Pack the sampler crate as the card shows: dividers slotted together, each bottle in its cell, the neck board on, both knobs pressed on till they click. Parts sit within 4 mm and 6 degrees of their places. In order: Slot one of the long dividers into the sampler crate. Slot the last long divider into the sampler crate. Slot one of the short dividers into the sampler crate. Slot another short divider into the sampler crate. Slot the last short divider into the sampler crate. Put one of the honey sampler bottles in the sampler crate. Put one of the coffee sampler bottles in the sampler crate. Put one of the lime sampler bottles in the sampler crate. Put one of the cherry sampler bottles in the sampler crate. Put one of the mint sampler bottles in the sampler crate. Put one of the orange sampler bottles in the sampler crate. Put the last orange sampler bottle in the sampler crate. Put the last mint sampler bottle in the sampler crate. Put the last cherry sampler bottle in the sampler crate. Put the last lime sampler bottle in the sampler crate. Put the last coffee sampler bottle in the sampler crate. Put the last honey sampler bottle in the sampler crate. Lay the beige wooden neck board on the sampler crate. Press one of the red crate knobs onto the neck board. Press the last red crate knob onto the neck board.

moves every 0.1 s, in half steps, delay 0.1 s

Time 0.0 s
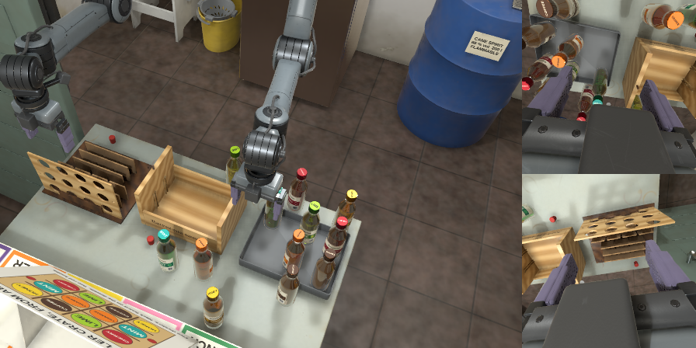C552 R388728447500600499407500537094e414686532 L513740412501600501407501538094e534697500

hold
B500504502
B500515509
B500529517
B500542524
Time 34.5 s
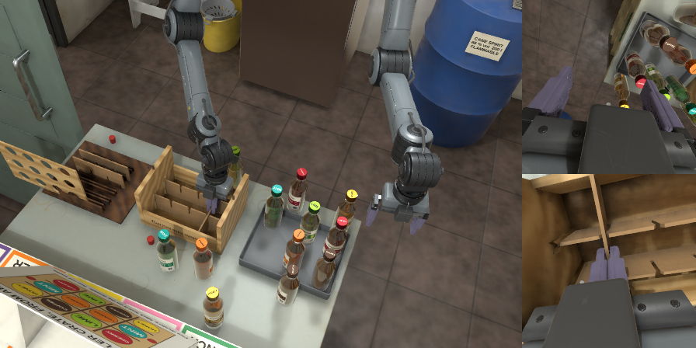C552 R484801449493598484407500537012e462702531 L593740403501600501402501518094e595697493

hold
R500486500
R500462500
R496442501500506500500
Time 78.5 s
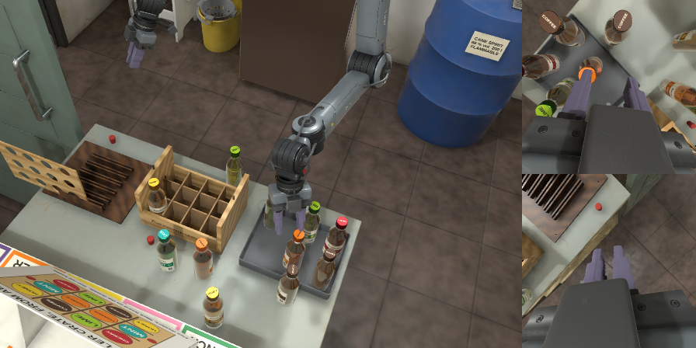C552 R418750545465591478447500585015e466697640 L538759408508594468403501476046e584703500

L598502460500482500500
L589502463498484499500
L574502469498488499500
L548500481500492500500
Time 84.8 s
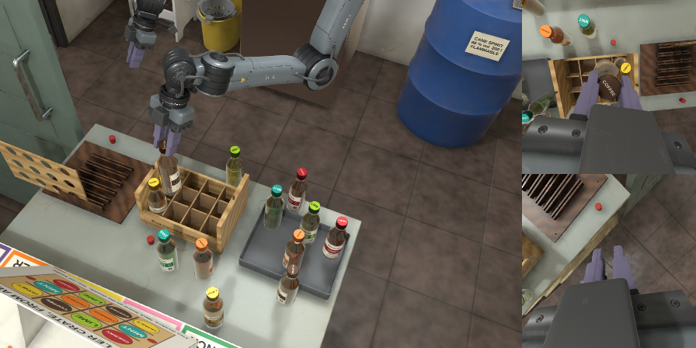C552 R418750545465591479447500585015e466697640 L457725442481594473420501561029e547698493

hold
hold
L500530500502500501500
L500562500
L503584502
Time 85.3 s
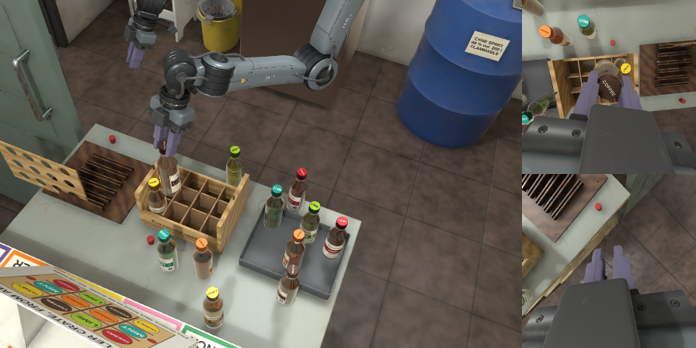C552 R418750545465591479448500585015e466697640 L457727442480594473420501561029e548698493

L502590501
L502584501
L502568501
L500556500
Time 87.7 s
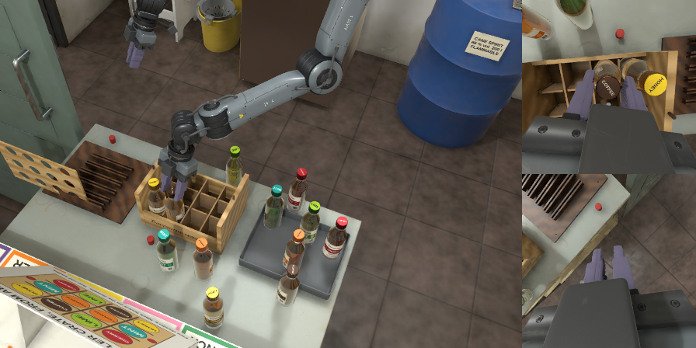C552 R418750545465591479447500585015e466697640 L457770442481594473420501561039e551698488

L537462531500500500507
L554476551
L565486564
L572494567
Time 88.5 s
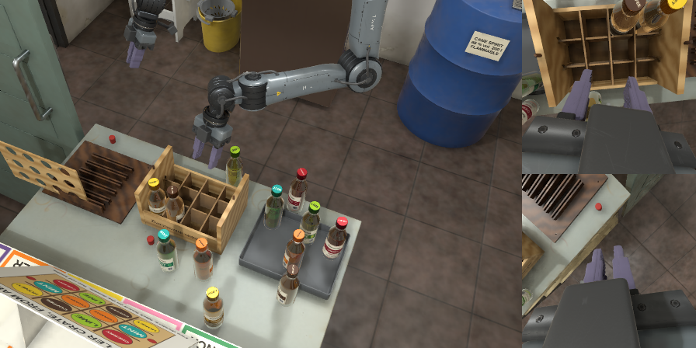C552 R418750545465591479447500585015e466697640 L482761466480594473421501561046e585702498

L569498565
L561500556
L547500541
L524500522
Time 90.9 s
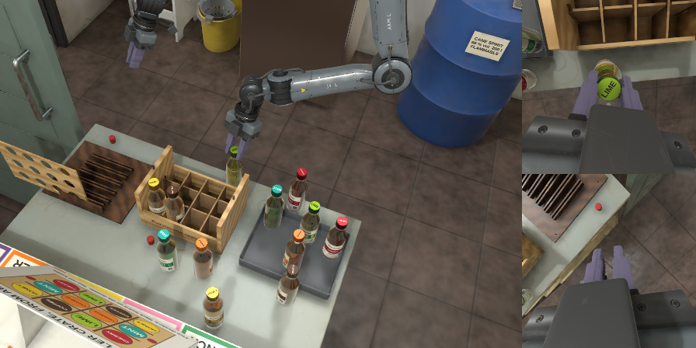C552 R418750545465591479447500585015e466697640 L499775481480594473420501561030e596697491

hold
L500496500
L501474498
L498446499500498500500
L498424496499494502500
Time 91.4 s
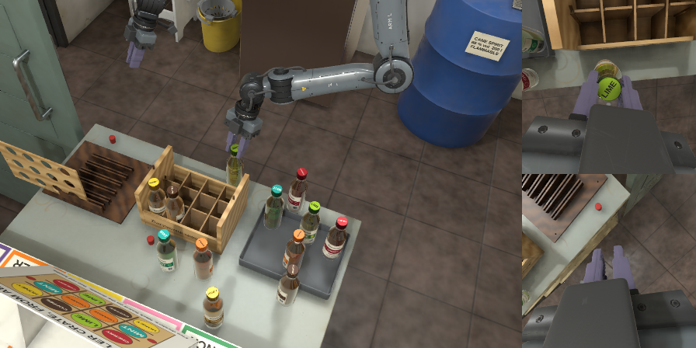C552 R418750545465591479447500585015e466697640 L499770481481595474420501560029e598697492

L496412492499492502500
L486406478500490500500
L476406465500488500500
L466416448499488502500
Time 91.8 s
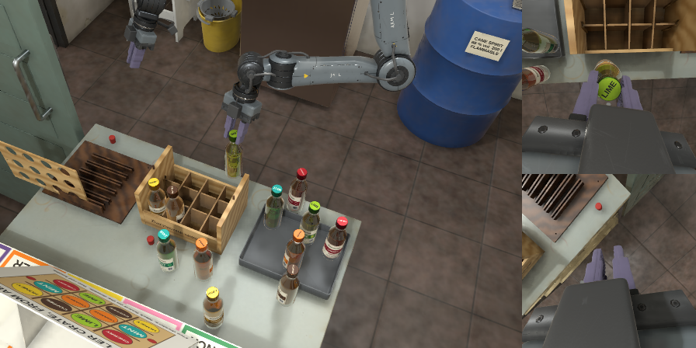C552 R418750545465591479447500585015e466697640 L496750477483595472416501554029e596699497

L459428434499490502500
L455442426499490502500
L452454423499490502500
L450458419500490500500
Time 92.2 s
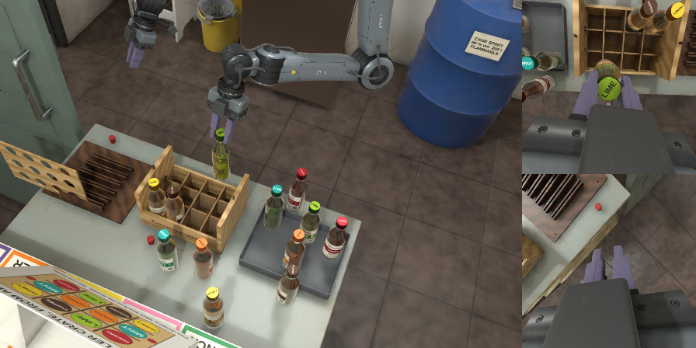C552 R418750546465591479447500585015e466697640 L488738463485594471412501548029e586703500

L448458418500490500500
L447456420499490502500
L452456423499490502500
L461462435499492502500
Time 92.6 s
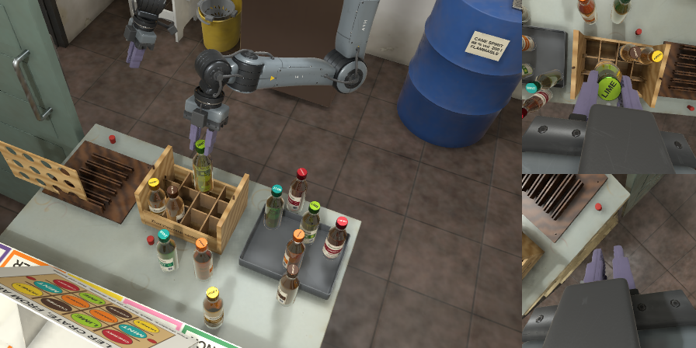C552 R418750545465591479447500585015e466697640 L477729445487594470409501541029e567703496

L469472451499494502500
L483484473
hold
hold
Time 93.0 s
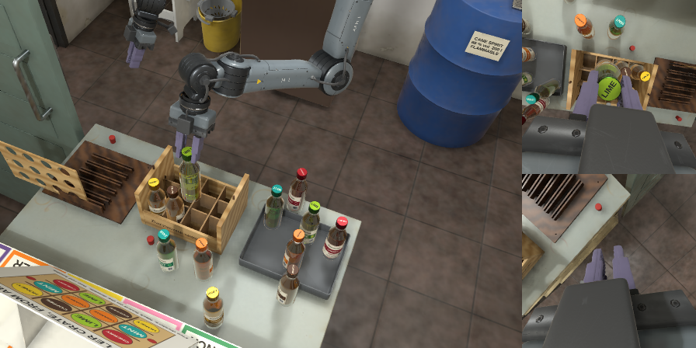C552 R418750545465591479447500585015e466697640 L471724436488594469407501538029e557700490

hold
L500528500
L500562500
L502586501
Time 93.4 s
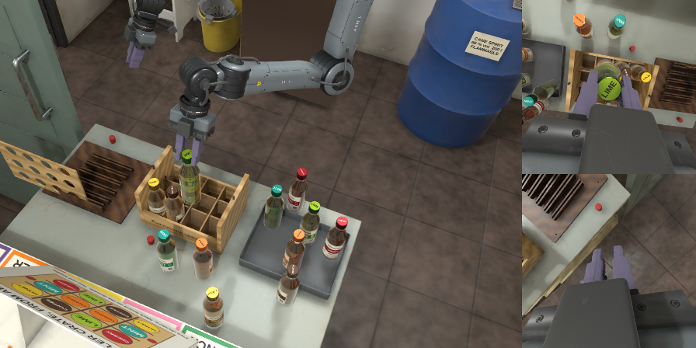C552 R418750545465591479447500585015e466697640 L471731436488594469408501538029e559700491

L499592502
L499584502
L502570501
L502556501
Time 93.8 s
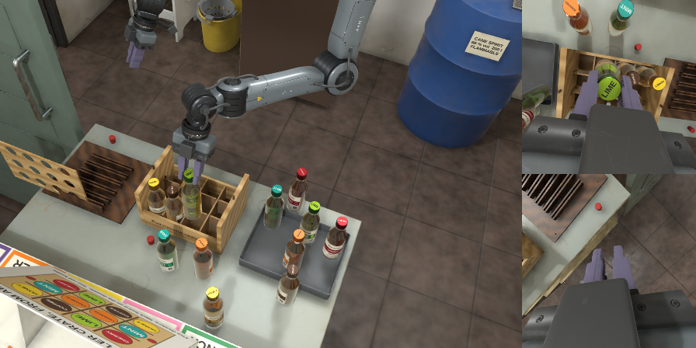C552 R418750545465591479448500585015e466697640 L471750437488594469408501538029e561701491

L502550501
L501550498
L501554498
L500556500
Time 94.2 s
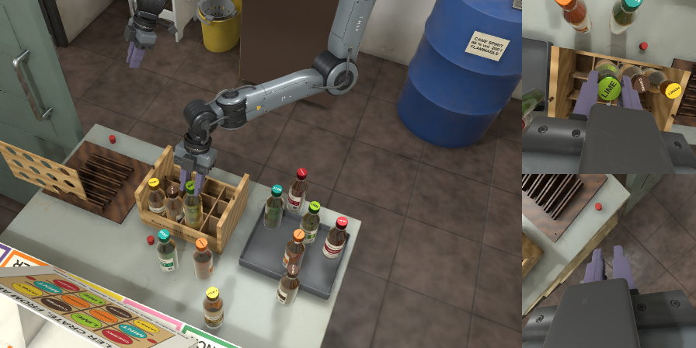C552 R418750545465591479447500585015e466697640 L471761436488594469407501538029e561701492

L500556503
L500546500
L500532500
L498514499
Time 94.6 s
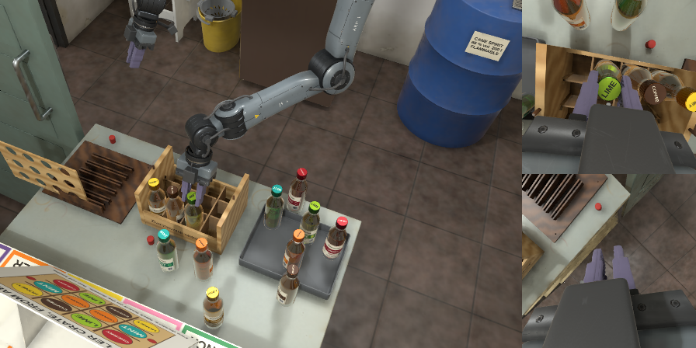C552 R418750545465591479447500585015e466697640 L471773437488594469407501538029e558701492

hold
hold
L502504501500500500515
L500504500500500500510
hold
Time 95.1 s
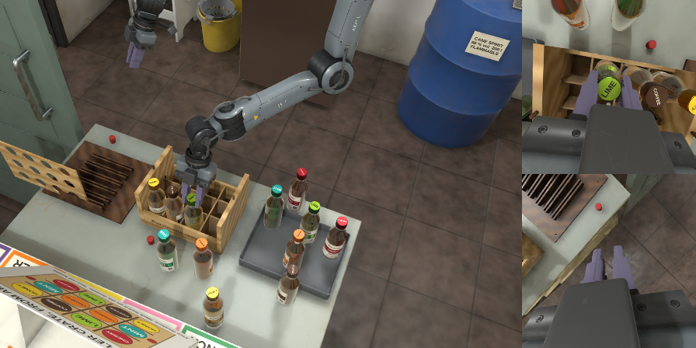C552 R418750545465591479447500585015e466697640 L471773436488594469407501538029e558701492

hold
hold
hold
L500494500
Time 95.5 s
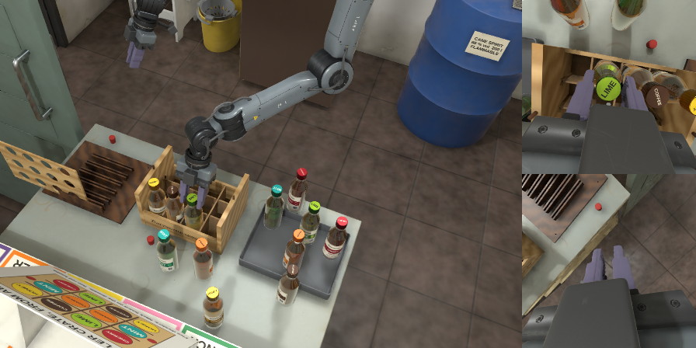C552 R418750545465591479447500585015e466697640 L471774437488594469407501538039e558701492

L500474500
L503452502500498500500
L516440504501492498500
L535440510501484498507
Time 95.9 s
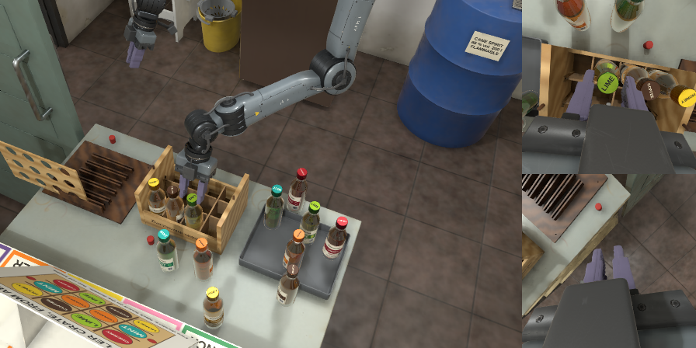C552 R418750545465591478447500585015e466697640 L472766437488594469407501537039e559701492

L560456519500474500500
L582474527500468500500
L597492533500468500500
L601502534500470500500
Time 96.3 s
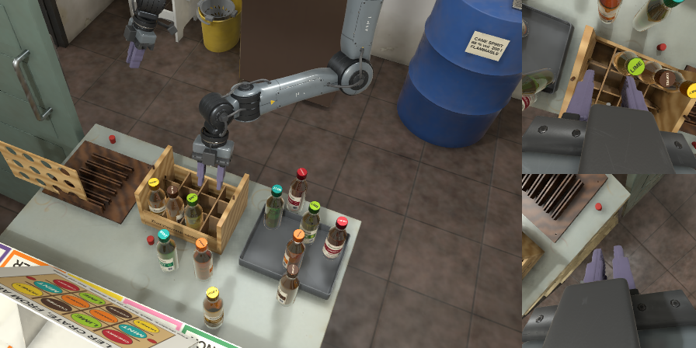C552 R418750545465591479447500585015e466697639 L486758442495594467402500518042e571702494

L603508535501472498500
L600506535501474498500
L601506534500474500500
L601506534500472500500
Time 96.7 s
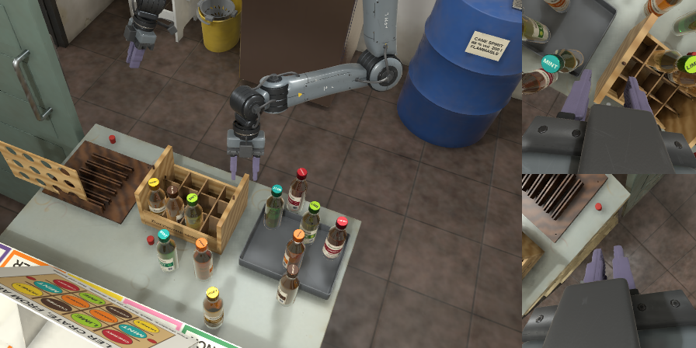C552 R418750545465591479447500585015e466697639 L509759449501594467400500497046e590701497

L601506534500472497500
L600506533500474497500
L600506533500474500500
L597506536500474500500
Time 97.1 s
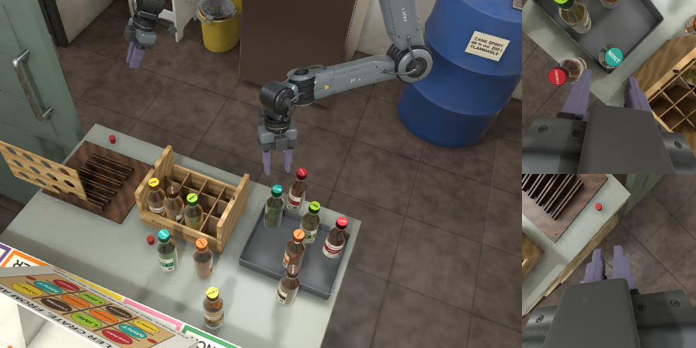C552 R418750545465591478447500585015e466697639 L534760458509594468404500473046e613693501

L584504531500478500500
L564504521501484498500
L533502512501490498500
L510500503
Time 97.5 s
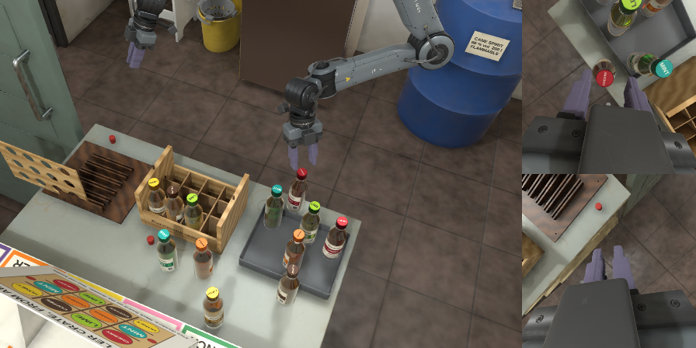C552 R418750545465591479447500585015e466697640 L548761463513595470408501461046e622688506

L501500498
hold
hold
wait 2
L499502502
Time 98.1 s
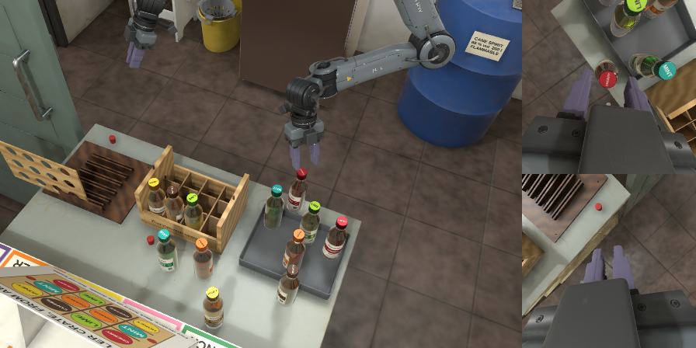C552 R418750545465591479447500585015e466697640 L548761463514594470408501461046e622688506

hold
hold
hold
L500522500e501500506
L500544500e492508514
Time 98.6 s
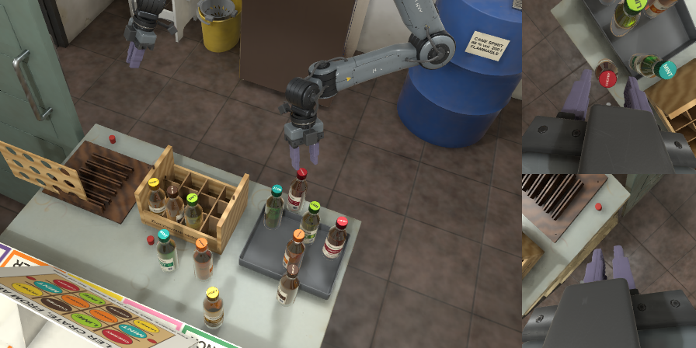C552 R418750545465591479447500585015e466697640 L548761463514594470408501461046e622688506

L500546500e484514518
L496540502499502502500e483514520
L500538500e486512517
L500536500500500500500e487510515
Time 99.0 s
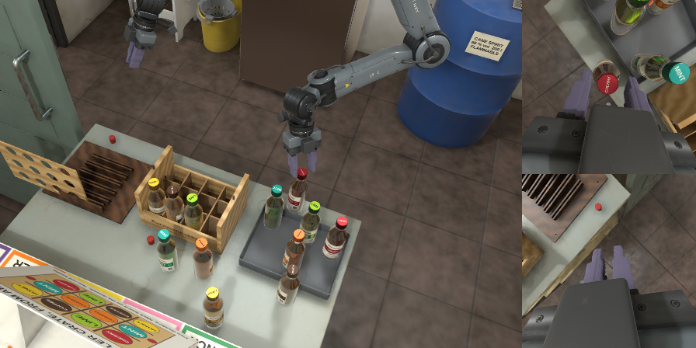C552 R418750545465591479447500585015e466697640 L548770463513594470408501461046e619690509

L500522500
hold
L500500500
L498498499500500500472
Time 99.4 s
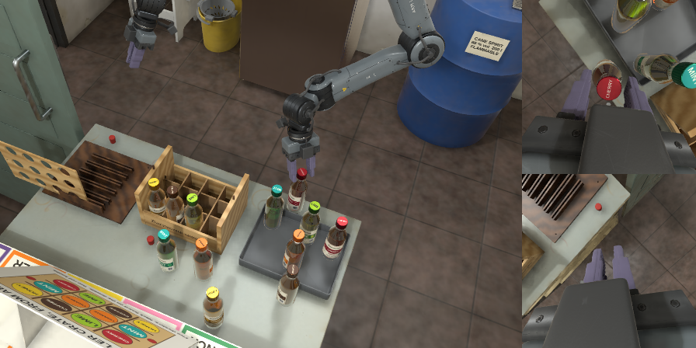C552 R418750545465591479447500585015e466697640 L548775463514594470408501461046e617691511

hold
L500500500
hold
hold
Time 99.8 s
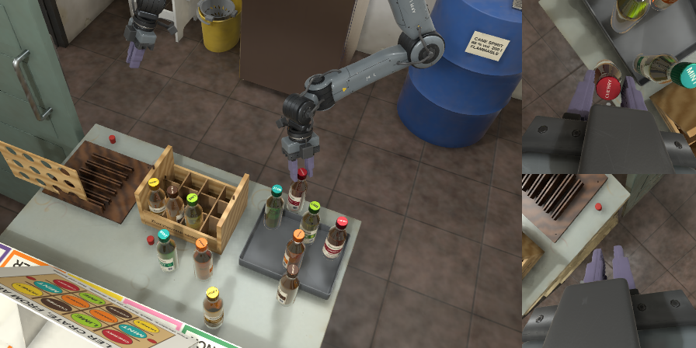C552 R418750545465591479447500585015e466697640 L548775463514594470408501461030e617692511

hold
L500496500
L500474500
L501448498
L500426497500506500500
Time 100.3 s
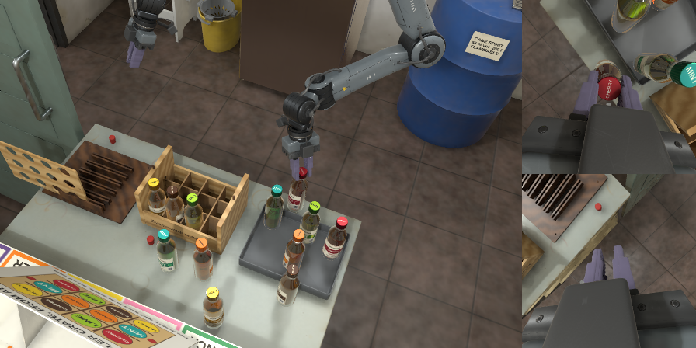C552 R418750546465591479447500585015e466697640 L548773463514594470408501461029e618691510

L500412500500510500500
L498402499499512502500
L498400499499514502500
L495400496498514499500
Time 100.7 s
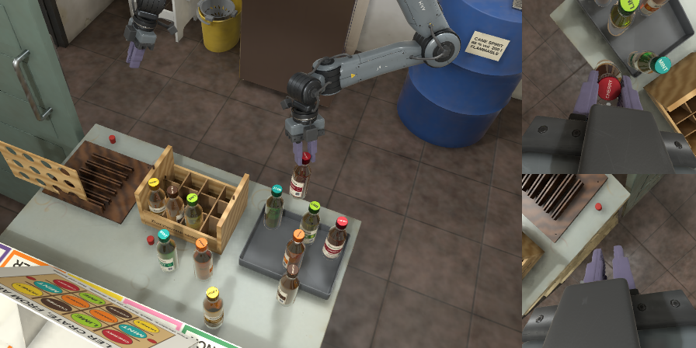C552 R418750545465591478447500585015e466697640 L548754463511594469405501467029e625685504

L489402492498514499500
L470410483500516500500
L453422476500516500500
L430442464499516502500
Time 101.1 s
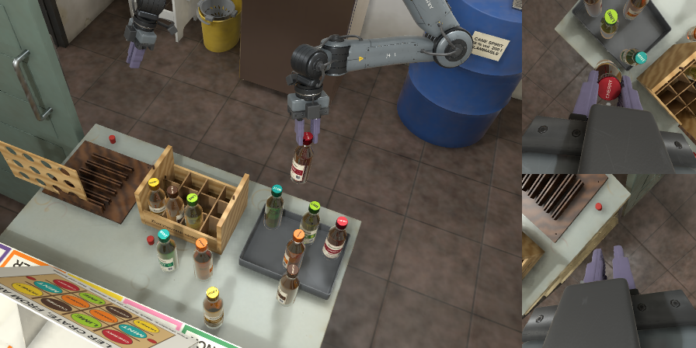C552 R418750545465591478447500585015e466697640 L545733462508595468402501479029e627681498

L417464455499516502500
L410482454499516502500
L408492453499514502500
L408496453499514502500
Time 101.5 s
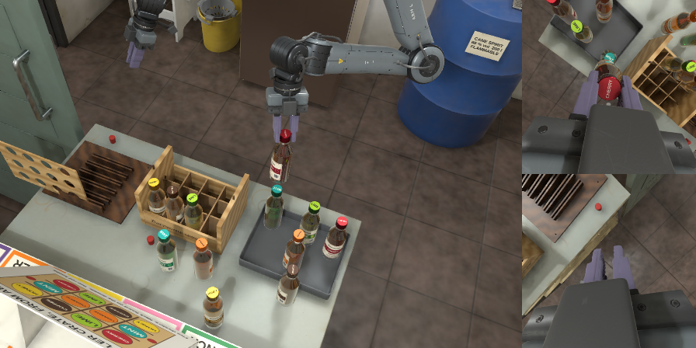C552 R418750545465591479448500585015e466697640 L528725453504594467400501491029e610692493

L408498456499514502500
L410498454500514500500
L410498454500514500500
L410498454499514502500
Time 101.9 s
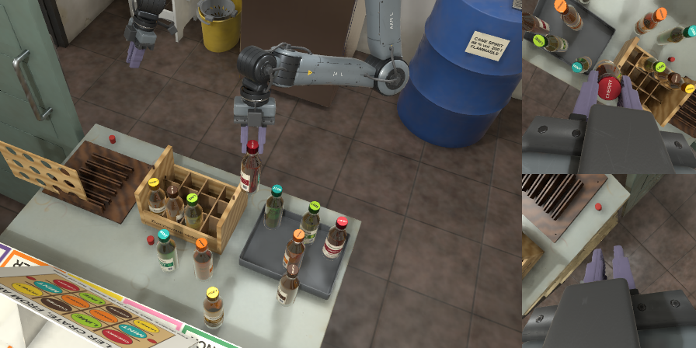C552 R418750545465591479448500585015e466697640 L507725443501594467400501501029e589698488

L414498458499512502500
L428498463500510500500
L444496472500508500500
L470498483499504502500
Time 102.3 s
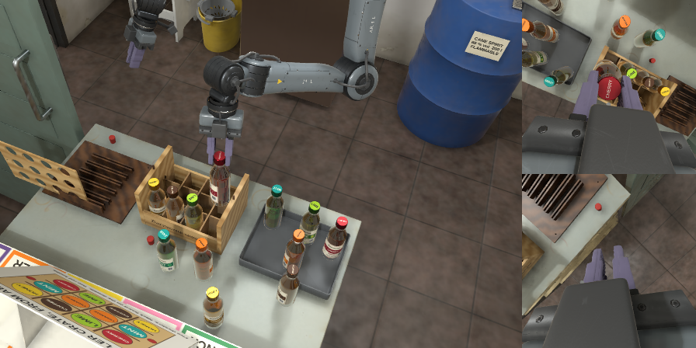C552 R418750545465591479448500585015e466697640 L489725433498594467401501511029e570699485

L492498494499502502500
hold
hold
L500530500
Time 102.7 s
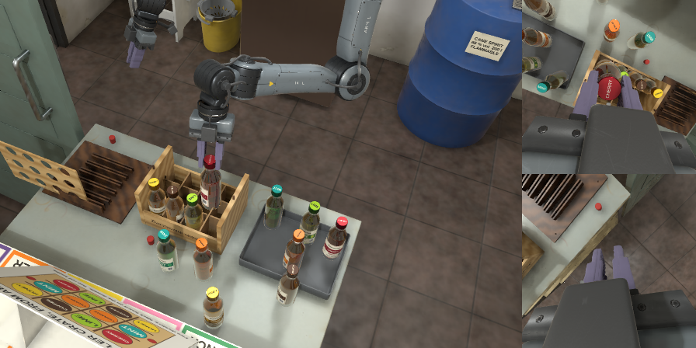C552 R418750545465591479447500585015e466697640 L485725431496594467401501513029e566699484

L498562499
L502586501
L503592500
L503584500
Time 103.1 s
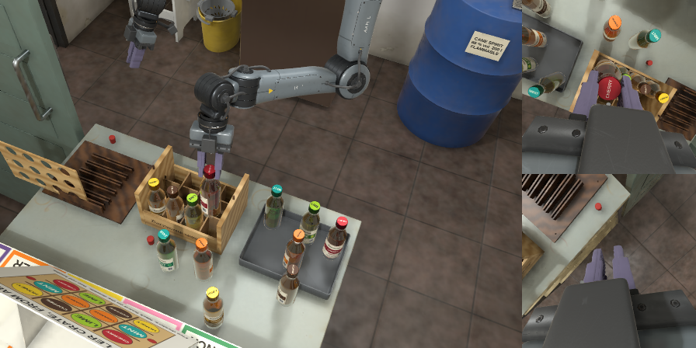C552 R418750545465591479448500585015e466697640 L485739431496594467401500513029e568701489

L503568500
L503556500
L504550501
L503550500
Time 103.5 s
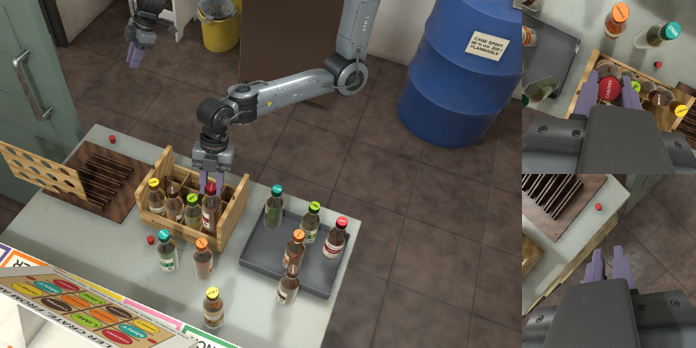C552 R418750545465591479448500585015e466697640 L485753431496594467401500513029e567702492

L500554500
L500556500
L499554502
L499544502
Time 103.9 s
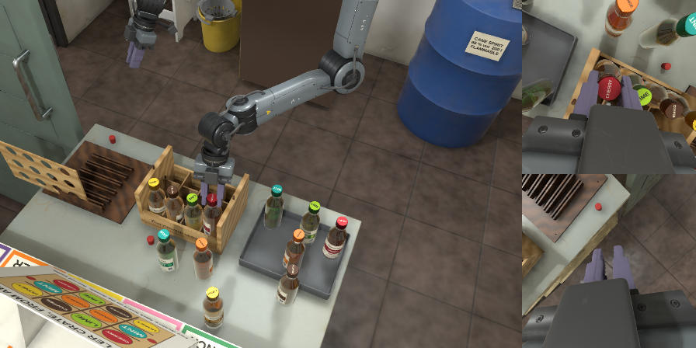C552 R418750545465591479448500585015e466697640 L485766431496594467401500513029e565702494

L500530500
L500514500
hold
hold
